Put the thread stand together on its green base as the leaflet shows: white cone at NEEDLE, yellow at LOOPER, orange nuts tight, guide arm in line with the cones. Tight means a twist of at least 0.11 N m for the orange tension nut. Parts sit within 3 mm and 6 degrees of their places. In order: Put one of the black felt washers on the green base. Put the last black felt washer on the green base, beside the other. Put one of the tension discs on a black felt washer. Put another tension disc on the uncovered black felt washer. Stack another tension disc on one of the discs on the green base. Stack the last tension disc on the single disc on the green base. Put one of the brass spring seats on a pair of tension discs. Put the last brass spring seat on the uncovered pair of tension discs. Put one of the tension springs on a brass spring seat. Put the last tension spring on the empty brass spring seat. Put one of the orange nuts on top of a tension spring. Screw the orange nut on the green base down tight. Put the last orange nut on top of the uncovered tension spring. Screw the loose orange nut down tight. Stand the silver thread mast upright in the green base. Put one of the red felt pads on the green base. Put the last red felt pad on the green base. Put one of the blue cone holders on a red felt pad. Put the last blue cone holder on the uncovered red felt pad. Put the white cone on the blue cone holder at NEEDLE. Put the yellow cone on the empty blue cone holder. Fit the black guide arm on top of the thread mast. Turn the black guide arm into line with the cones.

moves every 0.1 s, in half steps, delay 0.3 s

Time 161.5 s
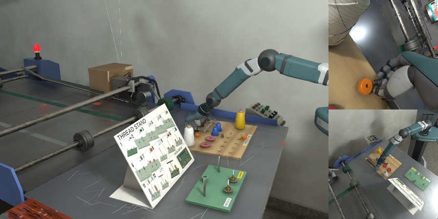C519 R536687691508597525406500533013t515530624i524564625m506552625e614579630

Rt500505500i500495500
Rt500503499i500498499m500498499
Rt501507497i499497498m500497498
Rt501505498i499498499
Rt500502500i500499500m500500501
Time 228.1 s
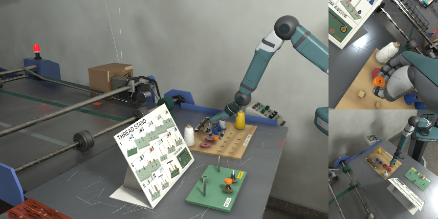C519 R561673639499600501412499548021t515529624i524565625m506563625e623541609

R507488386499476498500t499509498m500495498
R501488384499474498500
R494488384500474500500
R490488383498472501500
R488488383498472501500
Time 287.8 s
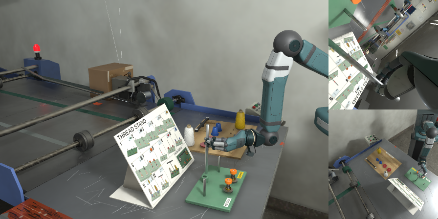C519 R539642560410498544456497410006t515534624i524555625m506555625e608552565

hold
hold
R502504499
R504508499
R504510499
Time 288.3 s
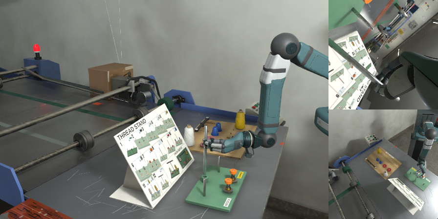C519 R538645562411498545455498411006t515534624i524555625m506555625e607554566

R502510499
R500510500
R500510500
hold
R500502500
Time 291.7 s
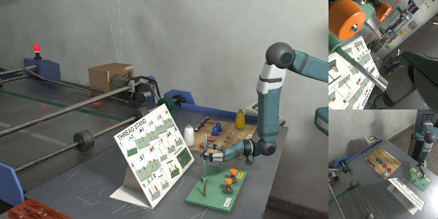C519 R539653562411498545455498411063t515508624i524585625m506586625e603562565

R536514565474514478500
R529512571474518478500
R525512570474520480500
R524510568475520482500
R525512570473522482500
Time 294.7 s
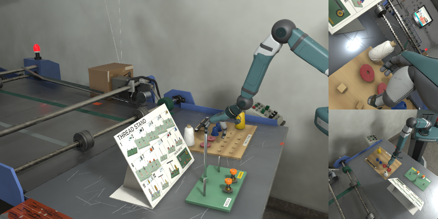C519 R559675654495598519408488538063t515508624i524585625m506586625e621546615

R496510555483524498500
R499508544487518499500
R500504525494510500500
hold
hold
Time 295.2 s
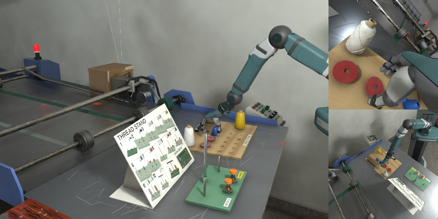C519 R557679669500600502420499560063t515508624i524585625m506586625e621553623

R502500499500500500500
R501502502
R501518502
R502532501
R501536502
R500530500
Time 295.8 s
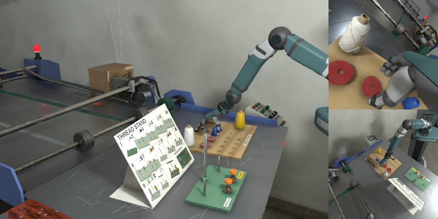C519 R557679671500600500422500562063t515508624i524585625m506586625e622555625

R500518500
hold
R500500500
hold
Rt500507500i500495500m500495500
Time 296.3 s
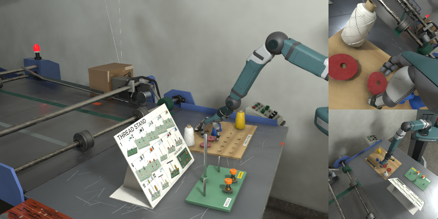C519 R557687671500600500422500562063t515508624i524585625m506586625e619560626

hold
Ri500495500m500495500
Rt500505500i500495500m500495500
Rt500499500i500499500m500495500
Rm500495500
Rt500502500i500499500m500499500
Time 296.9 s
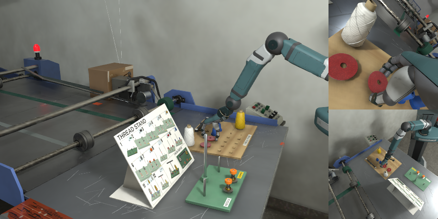C519 R557687671500600500422500562052t515513624i524581625m506581625e619560626

Rt500508500i500497500
Rt500513499i500495500m500498499
Rm500496499
Rt501511499i499493500m500494499
Ri499493499
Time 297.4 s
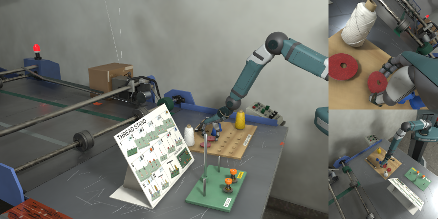C519 R557687671500600500422500562050t515514624i524580625m506579626e619560626

hold
hold
R500474500
R500444500
R499418498
R499406490500498500500
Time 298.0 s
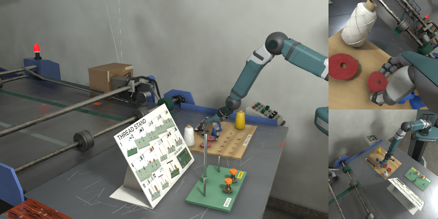C519 R557687671500600500422500562049t515515625i524579625m506578626e619560626

R494404469500494500500
R490412447500490500500
R487426425500488500500
R483438411498486499500
R481450404498482499500
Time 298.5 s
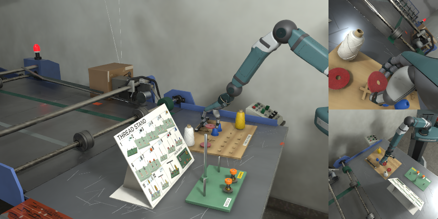C519 R557667669500600500421500561049t515515625i524579625m506578626e626546620

R480458400499480498500
R479464396500480500500
R478466392498480501500
R478468392498480501500
R478470392498478499500
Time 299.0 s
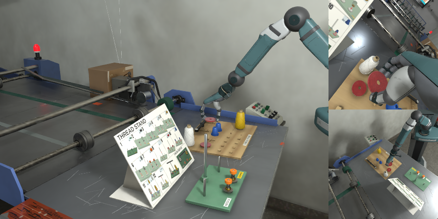C519 R553651647500600501413500549049t515515625i524579625m506578626e631533606

R477470390499478498500
R478470392500478500500
R478470392498478501500
R477470390498478501500
R479470390498478501500
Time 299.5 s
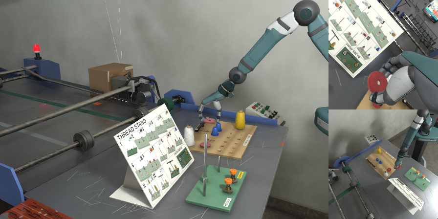C519 R548643620500600500405500532049t515515625i524579625m506577626e634527594

R479470390500478500500
R479474390500478500500
R477476388498478501500
R479480388498478501500
R481484387500478500500
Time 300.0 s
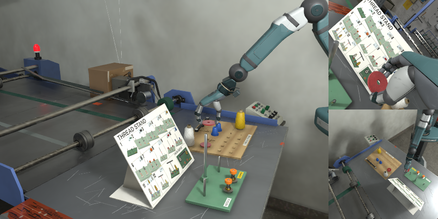C519 R543635593500600500401500513049t515515625i524579625m506577626e637523584

R481488387500478500500
R478496386500478500500
R479510388498480501500t502512499
R480524392498482501500
R483548405498484501500
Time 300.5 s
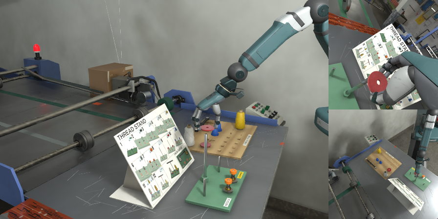C519 R538630565500600501400500492049t515515625i524579625m506577626e636524576

R488570423500486500500
R494592452
R498604478
R500604494
R499594498
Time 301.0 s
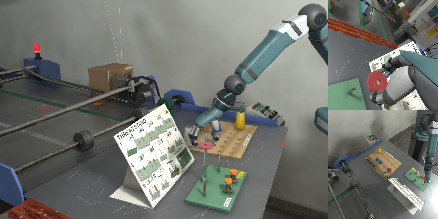C519 R534639540500600500403500477048t516515625i524579625m506577626e627531566

R500574500
R502552499
R502528501
hold
R500500500500500500500
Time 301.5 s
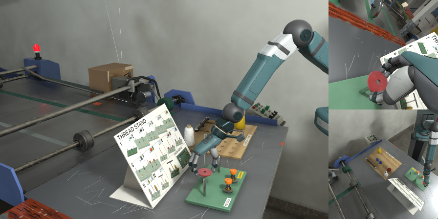C519 R533663537501600500403501475048t516515625i524579625m506577626e615543562

hold
R500500500
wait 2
R501500504
R502502506t500511499
R499504504
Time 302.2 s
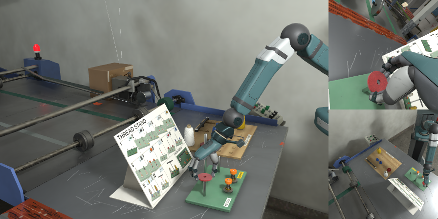C519 R533667537500600500403500476048t516515625i524579625m506577626e614546562

R499506502
R500508500
R500508500
hold
hold
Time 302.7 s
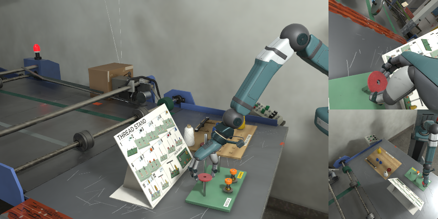C519 R533668538500600500403500476049t515515625i524579625m506577626e613546562

hold
R500516500
R500534500
R500544500500500500500
R500544500
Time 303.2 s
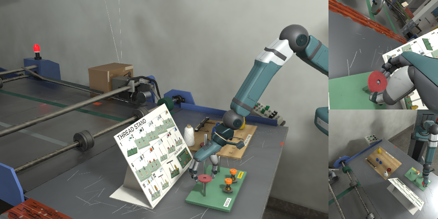C519 R533669538500600500403500476048t515515625i524579625m506577626e613547562

R501544502
R501544502
R500538500
R500532500
R500518500
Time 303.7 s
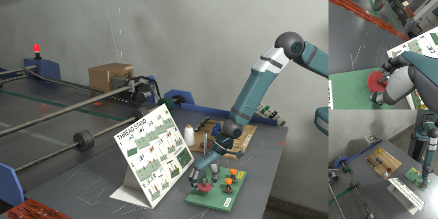C519 R534679538500600500403500476048t515515625i524579625m506577625e608553561

hold
hold
Rt500509499i499496500m500497499
Rt500503500i500499500m500499500
Rt500499500i500501500m500501500
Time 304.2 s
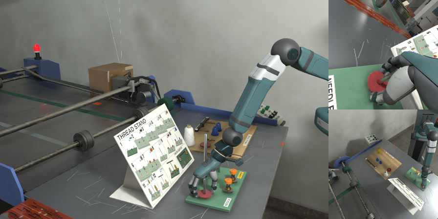C519 R533685538500600500403500476048t515515625i524579625m506577625e606558560

Rt500496500i500503500m500503500
Rt500495500i500505500m500505500
Rt500493500i500507500m500509500
Rt500496500i500504500m500509500
Rm500508500
R500496500
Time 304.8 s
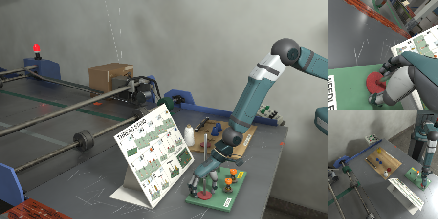C519 R534686538500600500403500476056t515510625i524583625m506581625e606558560

R500470500
R500438500m500499500
R500408500m500497500
R501396504
R502394516500504500500
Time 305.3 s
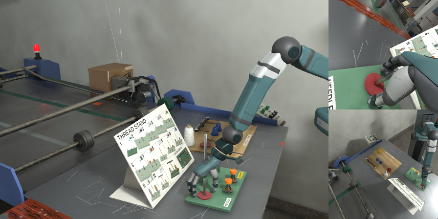C519 R533682538500600500403500476065t515507625i524586625m506590625e607557560

R505402536499508498500m500499500
R509426566499514498500m500499500
R512452592500518500500
R514476608498522501500
R513490614498524499500
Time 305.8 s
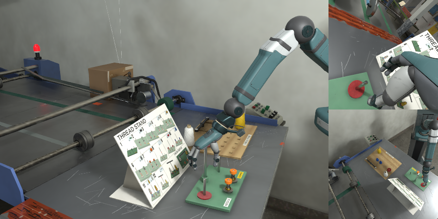C519 R534656543500600500402500479064t515507625i524586625m506587625e618540565

R516498616498526499500
R516504618499526498500
R514508618500524500500
R516510618500524500500
R516510618498526501500
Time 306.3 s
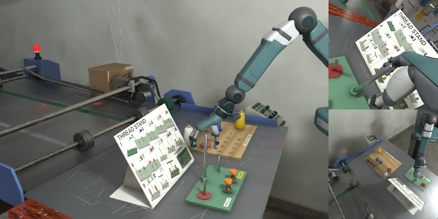C519 R538652570500600498400500500064t515507625i524586625m506586625e624533576

R516510618498526501500
R516512618500526500500
R516510618500526500500
R517510620500526500500
R518512617500524500500
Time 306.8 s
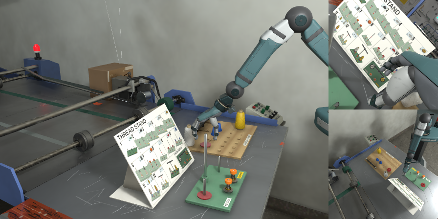C519 R542654599499600496403500523064t515507625i524586625m506586625e625532587

R518516617500524500500
R518522615499524502500
R517532613499524502500
R516542608500522500500
R515560589500518500500
